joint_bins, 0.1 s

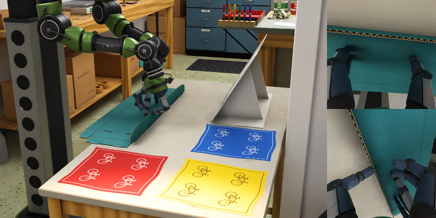R joints -10 -1 84 -9 -61 -158, 446 -154 39, -28 5 -96, -95 15 29, 35, tips 0 -23 127, 12 29 130, -12 29 130. L joints -27 2 75 39 -63 103, 412 -16 16, 0 1 -100, 0 -100 -1, 126, tips 0 75 145, 12 -74 147, -12 -74 147. Torso joints 785. Base. Camera 1026 -1644 621, -31 89 -34, 95 33 -1

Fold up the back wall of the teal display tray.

128 128 128 128 128 128 77 128 126 129 128 128 128 128 128 128 128 128 128 128 128 128 236 128 128 128 128 128 128 128 128 128 128 128 128 128
